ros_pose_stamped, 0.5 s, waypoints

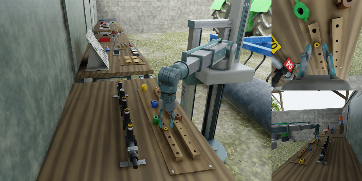R 544 -533 72, 0 0 -100, 17 98 0, 34. Camera 1237 -783 568, -90 15 -41, 16 99 -1
pose: {position: {x: 0.5444, y: -0.5332, z: 0.0716}, orientation: {x: -0.088, y: -0.996, z: 0.000, w: 0.001}}
gripper: {position: 0.0342}

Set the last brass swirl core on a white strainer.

pose: {position: {x: 0.5442, y: -0.5331, z: 0.0536}, orientation: {x: -0.088, y: -0.996, z: 0.000, w: 0.000}}
